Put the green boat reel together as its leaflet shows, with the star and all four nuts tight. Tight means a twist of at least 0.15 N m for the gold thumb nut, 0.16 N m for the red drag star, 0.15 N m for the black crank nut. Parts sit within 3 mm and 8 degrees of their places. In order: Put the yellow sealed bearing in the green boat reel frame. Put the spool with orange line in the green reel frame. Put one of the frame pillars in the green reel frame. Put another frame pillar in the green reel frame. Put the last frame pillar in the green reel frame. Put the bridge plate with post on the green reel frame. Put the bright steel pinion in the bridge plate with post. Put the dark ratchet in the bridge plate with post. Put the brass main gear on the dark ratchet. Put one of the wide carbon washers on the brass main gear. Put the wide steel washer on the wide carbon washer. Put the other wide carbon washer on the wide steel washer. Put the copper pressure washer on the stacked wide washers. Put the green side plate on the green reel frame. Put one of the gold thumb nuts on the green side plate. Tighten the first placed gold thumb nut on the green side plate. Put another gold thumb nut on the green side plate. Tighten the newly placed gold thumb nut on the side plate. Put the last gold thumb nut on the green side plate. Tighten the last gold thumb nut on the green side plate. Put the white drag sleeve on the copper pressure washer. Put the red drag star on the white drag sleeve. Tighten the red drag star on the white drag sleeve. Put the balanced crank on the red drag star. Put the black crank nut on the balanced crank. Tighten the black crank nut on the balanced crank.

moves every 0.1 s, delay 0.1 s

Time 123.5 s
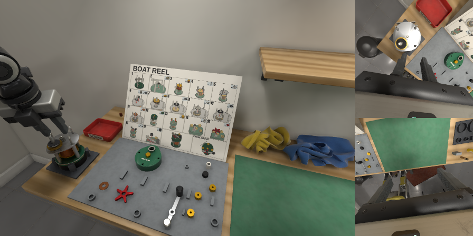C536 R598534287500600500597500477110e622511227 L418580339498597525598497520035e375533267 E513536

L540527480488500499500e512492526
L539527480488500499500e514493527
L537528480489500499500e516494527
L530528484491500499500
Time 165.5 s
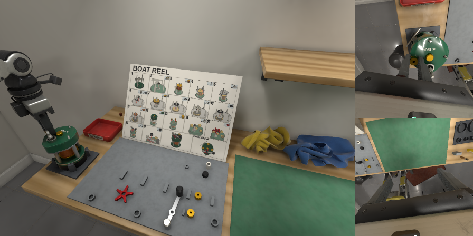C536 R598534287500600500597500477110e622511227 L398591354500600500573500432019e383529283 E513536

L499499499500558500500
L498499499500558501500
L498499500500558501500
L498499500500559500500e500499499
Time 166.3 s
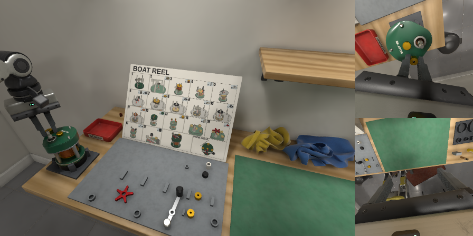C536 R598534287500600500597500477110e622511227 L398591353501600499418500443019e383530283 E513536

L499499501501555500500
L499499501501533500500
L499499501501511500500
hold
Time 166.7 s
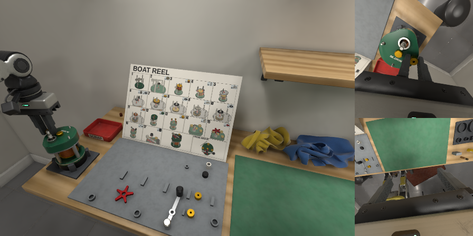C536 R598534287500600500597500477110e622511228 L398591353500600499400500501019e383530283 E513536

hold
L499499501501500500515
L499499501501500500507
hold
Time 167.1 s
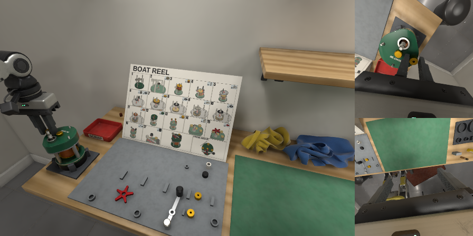C536 R598534287500600500597500477110e622511227 L398591354500600500400500503034e383530283 E513536

L500500500500499500500
hold
hold
hold
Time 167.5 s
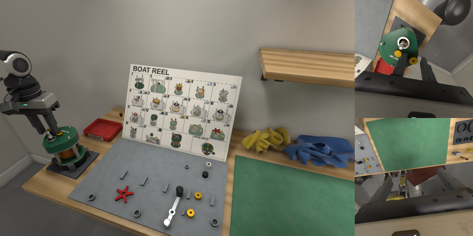C536 R598534287500600500597500477110e622511228 L398590354500600500400500503034e383530283 E513536

hold
L500500500500496500500
L500500500500475500500
L500500500500453500500
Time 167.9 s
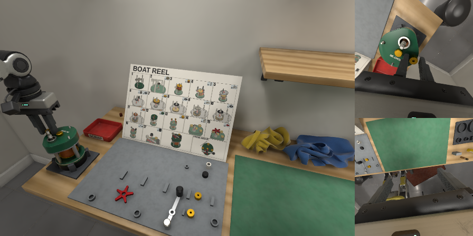C536 R598534287500600500597500477110e622511228 L398590354500600500400500495026e383530283 E513536

L501500500500444500500e501497501
L501501499500442500500
L500500500500441500500
L499500500499441500500
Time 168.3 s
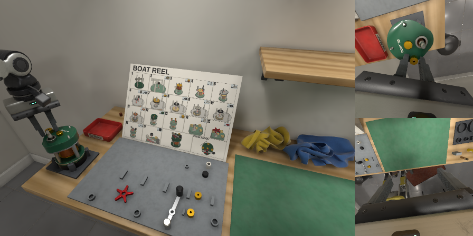C536 R598533287500600500597500477110e622511228 L398590354500600500429500429026e383529283 E513536

L500500500500442500500
L500500500500442500500e500497499
L500500500500441500500
L500499501500441500500
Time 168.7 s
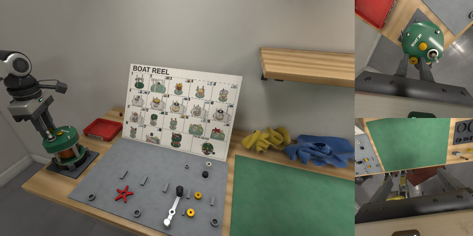C536 R598533287500600500597500477110e622511228 L398590354500600500522500402026e383529283 E513536

L500500500500442500500
L500500500500442500500e501497502
L500500500500442500500
L501500500500441500500
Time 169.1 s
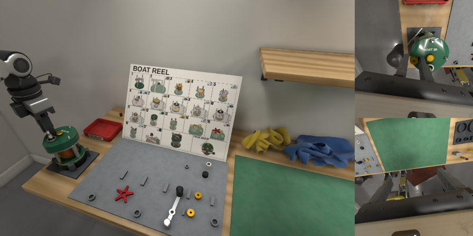C536 R598534287500600500597500477110e622511228 L398591354500600500590500456026e383529283 E513536

L500501499499441500500
L500500500500442500500
L500500500500442500500e500498499
L500500500500441500500
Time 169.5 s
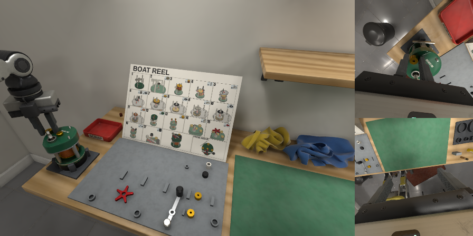C536 R598534287500600500597500477110e622511227 L398591354500600500591500542026e383529283 E513536

L500500500500441500500
L500500500500442500500e500498499
L500500500500442500500
L500500500500441500500
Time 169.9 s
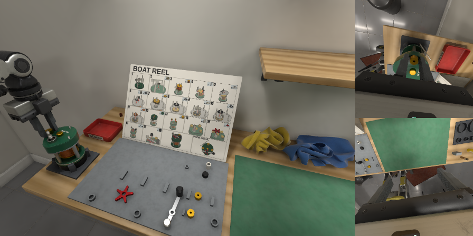C536 R598534287500600500597500477110e623511227 L398591354500600500524500597026e384528283 E513536

L500500499500441500500
L500500500500442500500e500498499
L500500500500442500500
L500499500500445500474
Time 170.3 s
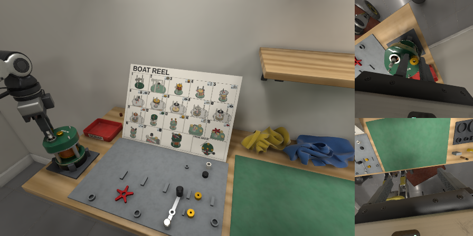C536 R598534287500600500597500477110e623511228 L398591353500600500449501586026e384528283 E513536

L500500500500466500500
L500500500500489500500
hold
L500500500500504500500
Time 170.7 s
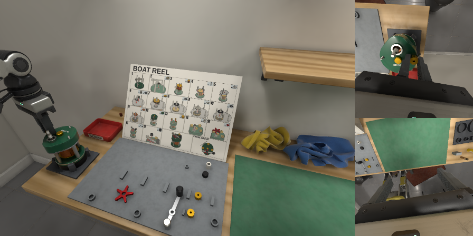C536 R598533287500600500597500477110e622511228 L398590354501600500413500549019e383528283 E513536

L500500500500525500500e500498499
L500500500500547500500
L500500500500556500500
L500500500500558500500e500500499
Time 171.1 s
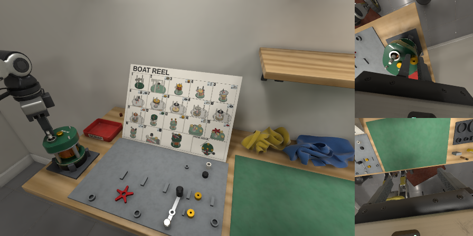C536 R598534287500600500597500477110e622511228 L398591354500600500445500584019e383528283 E513536

L500500500500559500500
L500501500500559500500
L500500500500558500500e500499499
L500500500500558500500
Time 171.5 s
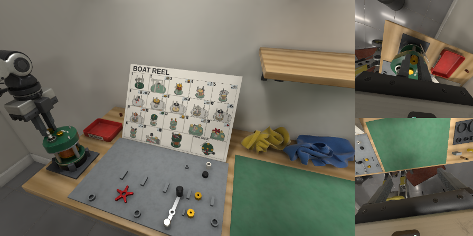C536 R598534287500600500597500477110e622511228 L398591354500600499531501595019e384529284 E513536

L500500500500559500500
L500500499500559500500
L500500499500558500500e499500498
L500500499500558499500
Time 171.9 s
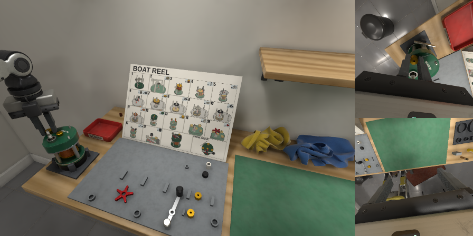C536 R598534287500600500597500477110e622511227 L398591354500600500589500546019e383529283 E513536

L500500499500559499500
L500500499500559500500e500499500
L500500499500558500500
L500500499500558500500
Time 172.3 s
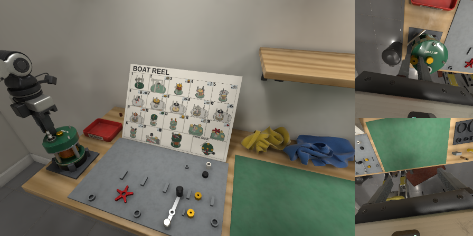C536 R598534287500600500597500477110e622511227 L398591354500600500587500450019e383529283 E513536

L500500499500559500500
L500500499500559500500e500499500
L500500499500558500500
L500500499500558500500
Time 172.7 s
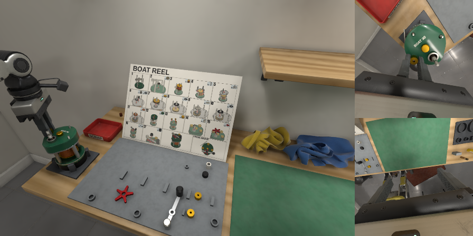C536 R598534287500600500597500477110e622511227 L398591354500600500516500401019e383529283 E513536

L500500499500559500500
L500501500500559500500e500500499
L500500500500559500500
L500500500500559500500
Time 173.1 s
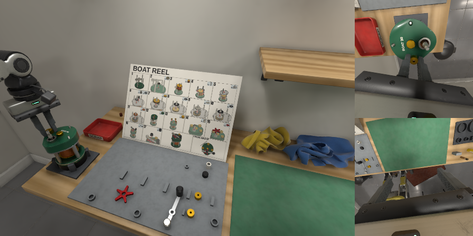C536 R598534287500600500597500477110e622511228 L398591354500600500433500426019e383529283 E513536

L500500500500558500500e500499499
L500500500500554500500
L500500500500534500500
L500500500500512500500
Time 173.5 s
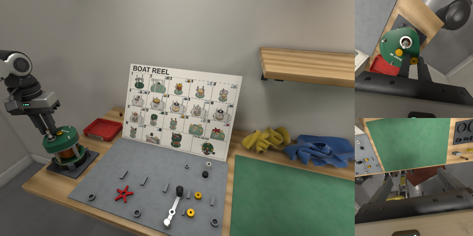C536 R598533287500600500597500477110e622511228 L398590354500600500400500498019e383529283 E513536

hold
hold
L500500500500500500514
L500500500500500500507
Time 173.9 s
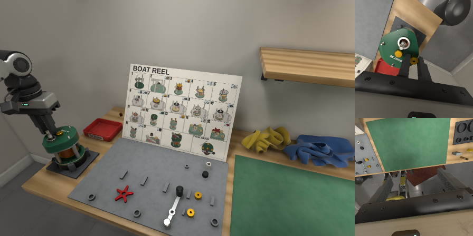C536 R598533287500600500597500477110e622511228 L398590354500600500400500503021e383529283 E513536

L500500500500496500500
L500500500500475500500
L500500500500453500500
L500500500500444500500e500497499
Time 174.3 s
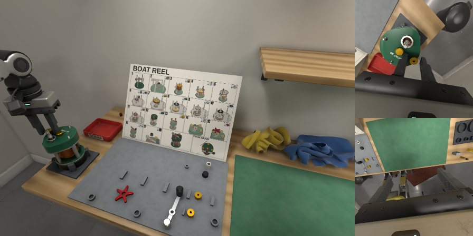C536 R598533287500600500597500477110e622511228 L398590354500600500401500487031e383530283 E513536

L500501500500442500500
L500500500500442500500
L500500500500442500500
L500500500500442500500e500497499
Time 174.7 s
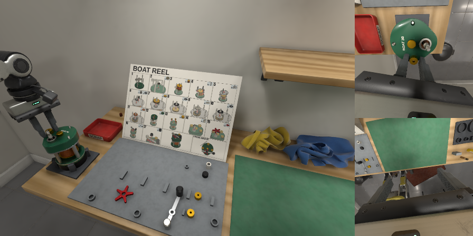C536 R598534287500600500597500477110e622511228 L398591354500600500456500410026e383529283 E513536

L500500500500442500500
L500499500500442500500
L500500500499442500500
L500501500499442500500
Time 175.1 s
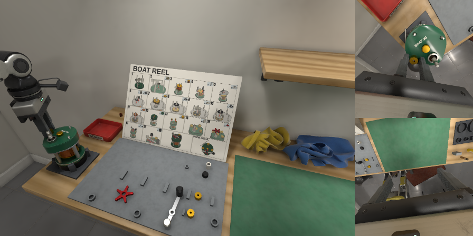C536 R598534287500600500597500477110e622511228 L398591354500600500541500409026e383529283 E513536

L500500500500442500500e500498499
L500500500500442500500
L500499500500442500500
L500500500500442500500e500498499
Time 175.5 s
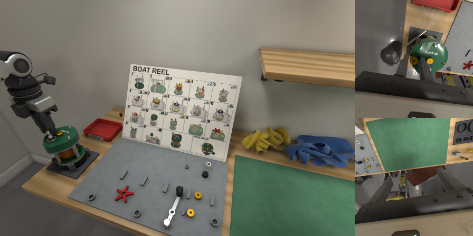C536 R598534287500600500597500477110e622511228 L398591354500600500597500474026e383529283 E513536

L500501500500442500500
L500500500500442500500
L500500499500446500474
L500500500500466500500
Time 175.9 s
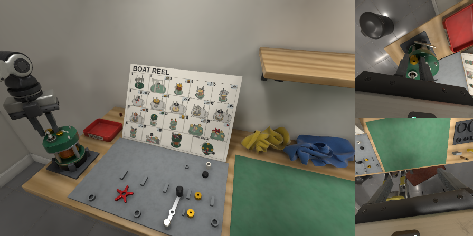C536 R598534287500600500597500477110e622511228 L398591354500600500587500549026e383529283 E513536

L500500500500488500500
hold
L500500500500504500500
L500500500500525500500e500498499
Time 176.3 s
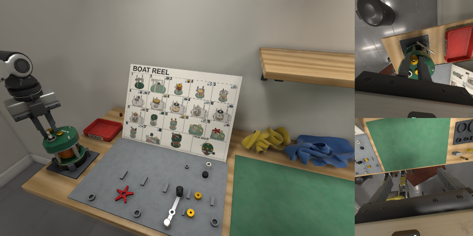C536 R598534287500600500597500477110e622511228 L398591354500600500569500573019e383529283 E513536

L500500500500547500500
L500500500500556500500
L500500500500558500500e500500500
L500500500500558500500
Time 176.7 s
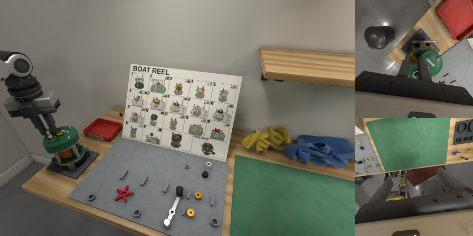C536 R598534287500600500597500477110e622511228 L398591354500600500599500512019e383529283 E513536

L500500500500558500500
L500500500500558500500e500498499
L500500500500558500500
L500500500500558500500
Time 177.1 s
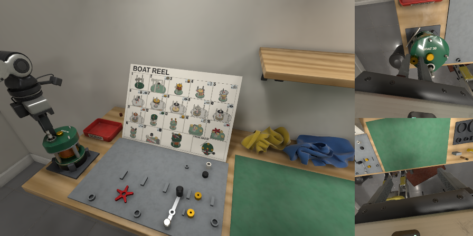C536 R598534287500600500597500477110e622511228 L398591354500600500580500439019e383529283 E513536

L500500500500558500500
L500499500500558500500
L500499500500558500500e500499499
L500500500500559500500
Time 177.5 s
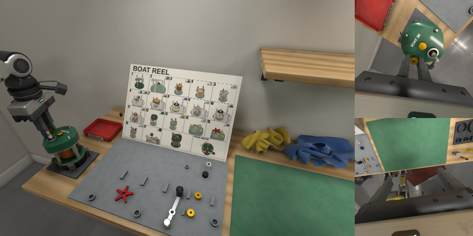C536 R598534287500600500597500477110e622511227 L398591354500600500504500400019e383530283 E513536

L500500500500559500500
L500500499500558500500
L500500499500558500500e500497499
L500500499500558500500
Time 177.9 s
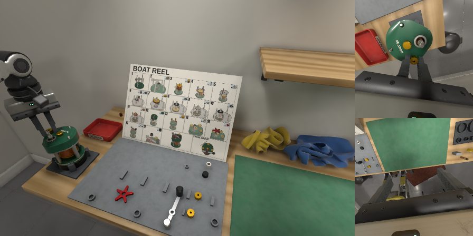C536 R598534287500600500597500477110e622511227 L398591354500600500425500434019e383530283 E513536

L500500500500555500500
L500500500500534500500
L500500500500512500500
hold
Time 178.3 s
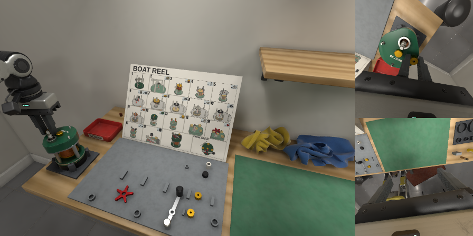C536 R598534287500600500597500477110e622511228 L398591354500600500400500501019e383530283 E513536

hold
L500500500500500500514
L500500500500500500507
hold
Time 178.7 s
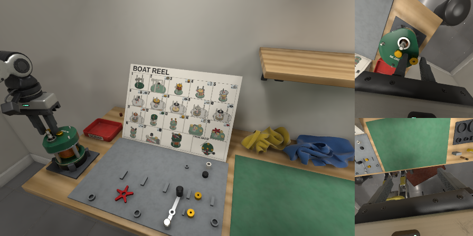C536 R598534287500600500597500477110e622511228 L398591354500600500400500502032e383530283 E513536

hold
L500500500500497500500
L500500500500481500500
L500500500500464500500
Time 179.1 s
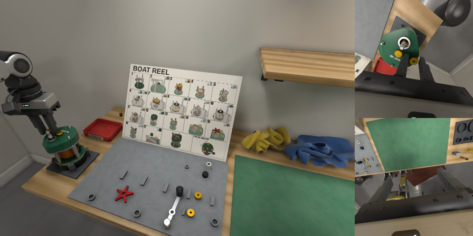C536 R598534287500600500597500477110e622511228 L398591354500600500400500500026e383530283 E513536

L500500500500456500500
L500500500500454500500e500498499
L500500500500454500500
L500499500500457500474
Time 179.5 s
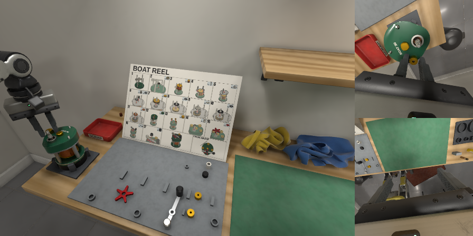C536 R598534287500600500597500477110e622511228 L398591354500600500424500435026e383530283 E513536

L500500500500474500500
L499500500500491500500
hold
L499500500500501500500
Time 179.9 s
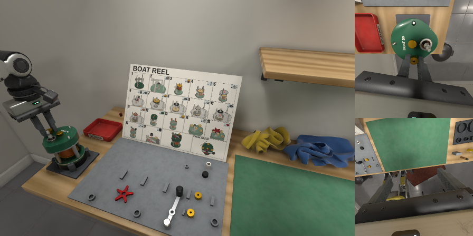C536 R598533287500600500597500477110e622511228 L398591354500600500448500415019e383530283 E513536

L499500500500509500500
L499500500500518500500
L499500500500522500500
L499500500500523500500e500498499
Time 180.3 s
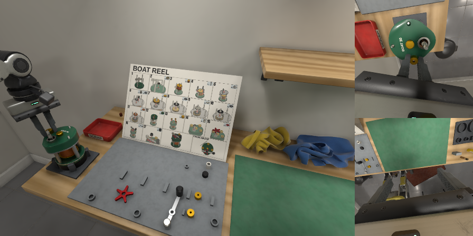C536 R598533287500600500597500477110e622511228 L398591354501600500438500422019e383530283 E513536

L499500500500523500500
L499500500500523501500
L500500500500523501500
L500500500500523500500
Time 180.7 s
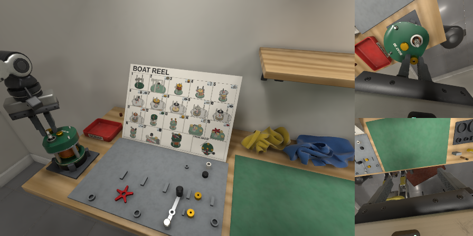C536 R598534287500600500597500477110e622511228 L398591354500600500413500450019e383530283 E513536

L500500500500523500500
L500500499500523500500
L500501499500522500500
L500501500500521500500e500498499
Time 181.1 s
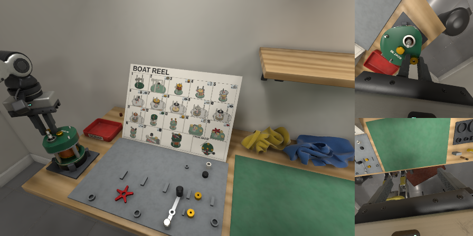C536 R598534287500600500597500477110e622511228 L398591354500600500402500482019e383530283 E513536

L500501500500513500500
L500500500500505500500
hold
hold
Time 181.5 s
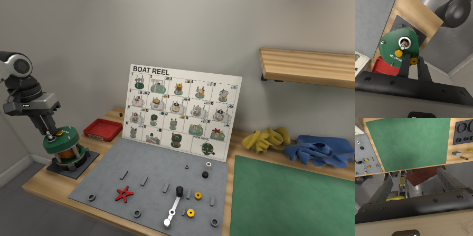C536 R598534287500600500597500477110e622511228 L398591354500600500400500497019e383530283 E513536

L500500500500500500514
L500500500500500500507
hold
hold
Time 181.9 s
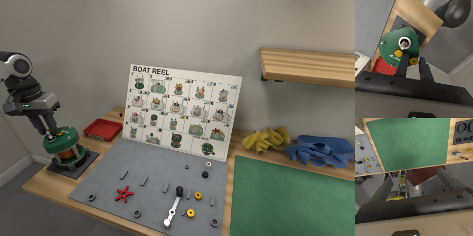C536 R598534287500600500597500477110e622511228 L398591353500600500400500498026e383530283 E513536

L500500500500496500500
L500500500500477500500
L500500500500456500500
L500500500500447500500e501497501
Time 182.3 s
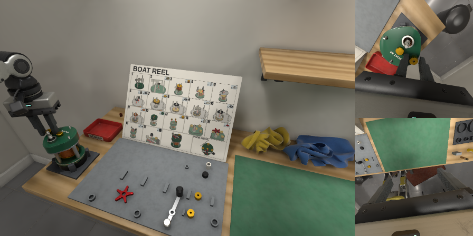C536 R598534287500600500597500477110e622511227 L398591354500600500404500473026e383530283 E513536

L500500500500446500500
L500500501500446500500
L500501500500449500474
L500500500500468500500
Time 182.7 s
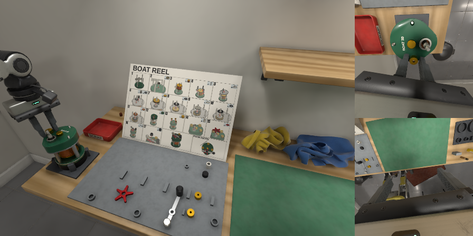C536 R598533287500600500597500477110e622511228 L398591354500600500445500416026e383529283 E513536

L500500500500489500500
hold
L499500500500502500500
L499500500500509500500
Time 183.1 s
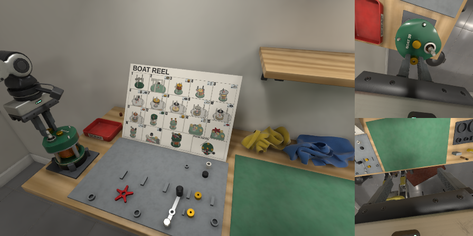C536 R598533287500600500597500477110e622511228 L398591354500600500471500404019e383529283 E513536

L499500500500518500500
L500499500500522500500
L500499499500523500500
L500500499500522500500e500498500
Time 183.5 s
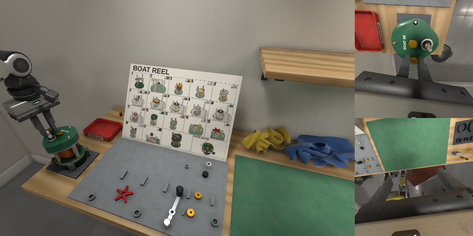C536 R598533287500600500597500477110e622511228 L398591354500600500451500413019e383530283 E513536

L500500499500522500500
L500500499500523500500
L500500499500523500500
L500500499500522500500
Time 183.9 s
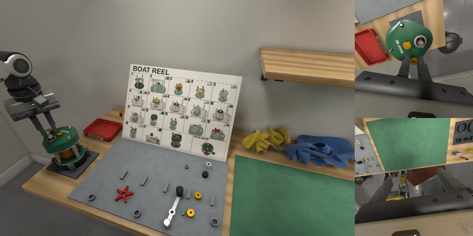C536 R598534287500600500597500477110e622511227 L398591354500600500422500437019e383530283 E513536

L500500500500522500500
L500500500500522500500
L500500500500521500500
L500500500500513500500
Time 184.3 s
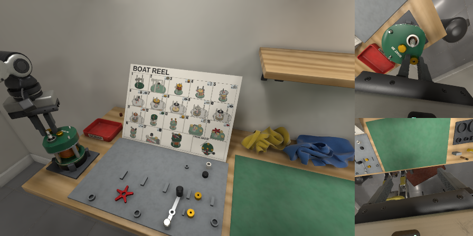C536 R598534287500600500597500477110e622511228 L398591354500600500406500466019e383530283 E513536

hold
L500500500500501500500
hold
L500500500500501500515
L500500500500500500508
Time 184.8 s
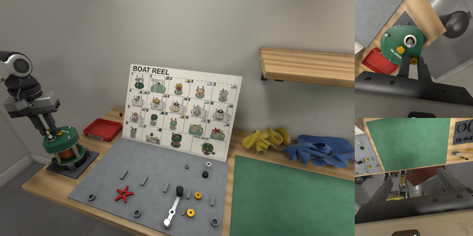C536 R598534287500600500597500477110e622511228 L398591354500600500404500473019e383530283 E513536

L500497500
L500484500e500493498
L502470499
L509462497500498500500
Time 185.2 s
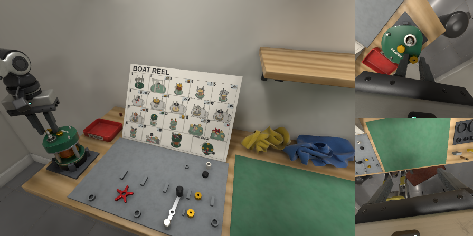C536 R598534287500600500597500477110e622511228 L398590354500600500404500472027e383529283 E513536

L519463494500494500500
L533481490500490501500
L545502486499487501504
L550514485499485500500e503498504
